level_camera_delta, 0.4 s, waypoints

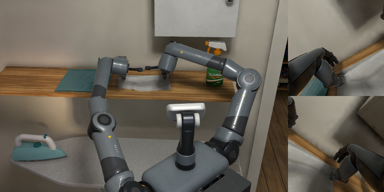R 84 852 1535, 3 92 39, 10 -39 91, 44, tips 17 16 124, 26 77 125, 6 77 124, -15 77 121. L -123 855 1551, -5 89 45, 11 45 -89, 48, tips 17 -13 124, 26 -77 124, 6 -77 124, -15 -77 121. Camera 2200, -1 54 84, 100 2 0

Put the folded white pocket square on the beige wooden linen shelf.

R495461455503500499499t500500499i500501500m500500500r500500500 L495459455500499500497t500498500i500500500m500499501r500500500
